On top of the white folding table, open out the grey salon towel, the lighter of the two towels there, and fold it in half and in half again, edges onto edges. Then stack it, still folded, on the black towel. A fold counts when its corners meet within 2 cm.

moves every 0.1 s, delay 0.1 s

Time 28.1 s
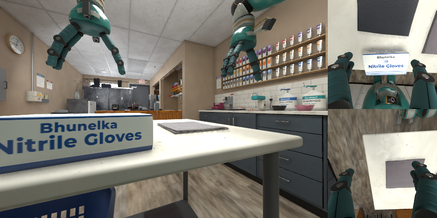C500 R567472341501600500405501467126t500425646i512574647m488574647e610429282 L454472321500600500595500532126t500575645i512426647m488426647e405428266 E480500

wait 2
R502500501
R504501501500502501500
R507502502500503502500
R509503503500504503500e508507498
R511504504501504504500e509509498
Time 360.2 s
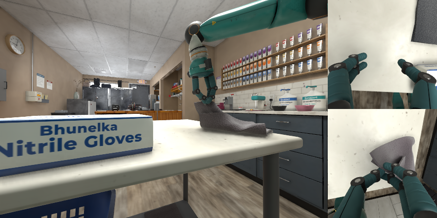C500 R539494348521598508592478532000t500498645i512510648m488500644e592436310 L398489301490595528594501533070t500544646i512458647m488457647e367452221 E480500

R482515487504500488500
R484517489503500490500e470494509
R488515491503500492500
R491512493502500494500
R493509495501500496500
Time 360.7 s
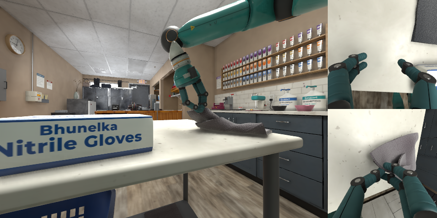C500 R530501342540590514585457530000t500498645i512510648m488500644e577432315 L398489301490595528594501533070t500544646i512458647m488457647e367452221 E480500

R495507497501500497500
hold
R499501499
hold
hold
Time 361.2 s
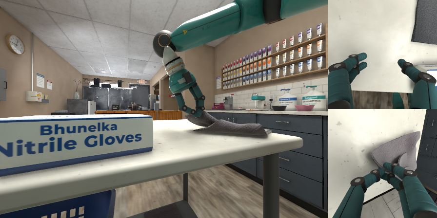C500 R528504340545588515583453529000t500498645i512510648m488500644e572433317 L398489301490595528594500533070t500544646i512458647m488457647e367452221 E480500

R499503500500500501500
R498507499500500502500
R497511498499500503500
R496513497498500504500
R496512497499500504500
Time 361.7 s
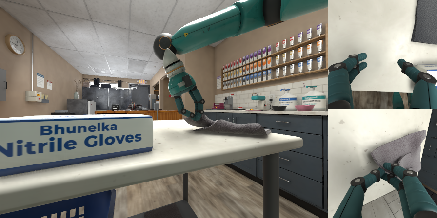C500 R527508340542590515585456530000t500498645i512510648m488500644e572434317 L398489301490595528594500533070t500544646i512458647m488457647e367452221 E480500

R498509498499500504500
R498507499
R499505499499500502500
R499502499500500501500
hold
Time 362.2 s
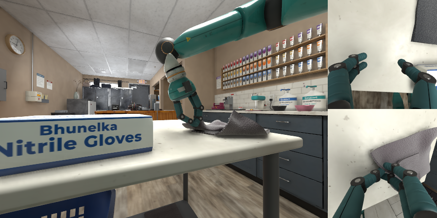C500 R526512339537592513587461530000t500498645i512510648m488500644e574436318 L398489301490595528594500533070t500544646i512458647m488457647e367452221 E480500

R500500500
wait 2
Rt500511494m500496498
R499499500499500500500t500500498i500497497m500506501
Rt500480501i500513499m500523503
R498498499t500474501i500523499m500530503
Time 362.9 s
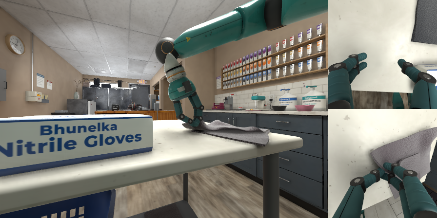C500 R526512339537592513587461530000t500497644i512510647m488501644e574436318 L398489301490595528594500533070t500544646i512458647m488457647e367452221 E480500

R497498499t500469501i500524500m500525503
R496497499t500481500i500515500m500518500
R496497499
R496497498
R496495498
